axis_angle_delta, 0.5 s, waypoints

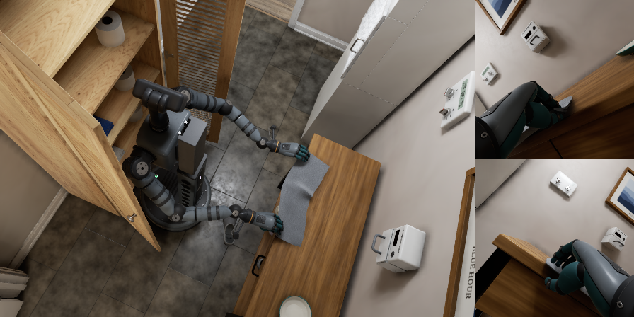R -578 -303 810, -81 -11 -58, -57 -8 82, 33, tips 15 23 125, 21 71 126, 4 71 126, -12 70 122, -28 73 110. L -591 121 833, -74 -9 -67, 67 9 -74, 3, tips 15 -36 126, 22 -53 126, 3 -54 126, -12 -53 121, -28 -50 109. Camera -346 549 2402, 4 -39 -92, -91 -39 13

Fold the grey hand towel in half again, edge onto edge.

right position: -0.3 0.0 0.5; rotation: 0.01 -0.99 -0.11 0.1; gripper: 1.4; thumb: 0.0 1.0 -0.1; index: 0.0 -1.0 -0.1; middle: 0.0 -1.0 -0.1; ring: 0.0 -1.1 0.0; little: 0.0 -1.1 0.0
left position: 0.0 0.0 0.0; rotation: 0.95 -0.30 -0.07 0.1; gripper: 0.0; thumb: 0.2 -2.2 -0.7; index: -0.2 1.3 -0.4; middle: 0.1 0.7 -0.4; ring: 0.0 0.1 0.0; little: 0.1 0.0 0.0
